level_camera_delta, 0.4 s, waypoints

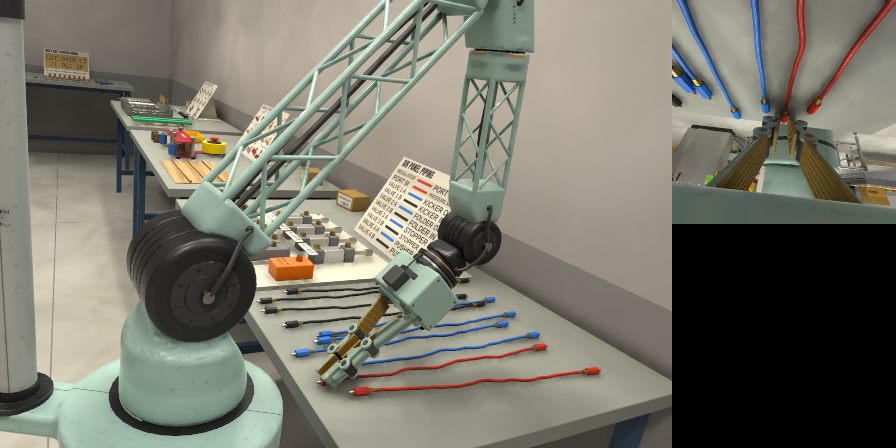R 60 505 807, -64 71 -30, 42 0 -91, 13. Base. Camera 534, 4 29 96, 99 -13 0

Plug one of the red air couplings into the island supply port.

R504358504489506495487 B500500500
